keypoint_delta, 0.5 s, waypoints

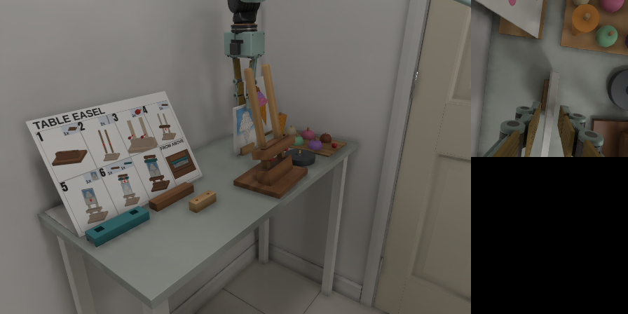R 29 289 1212, 0 100 0, 78 -1 -63, 29. Camera 486, -1 39 92, 100 2 0

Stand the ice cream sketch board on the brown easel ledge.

R500515500497500503504500497
